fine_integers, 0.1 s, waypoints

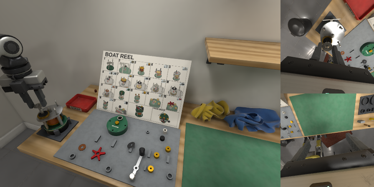R 370 -330 362, 0 0 -100, 0 -100 0, 110. L 416 474 159, 0 0 -100, 43 -91 0, 31. Base. Head 13 36. Camera 125 20 482, 79 18 -58, 23 -97 0
36982,-33009,36243,-31415,0,0,11000,41588,47449,15936,-30654,-6843,42,3141,0,0,0,2286,6212

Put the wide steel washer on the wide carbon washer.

36994,-33006,36268,-31414,-2,1,11000,41579,47450,14609,-30655,-6843,44,2838,46,-10,-6,2249,6159
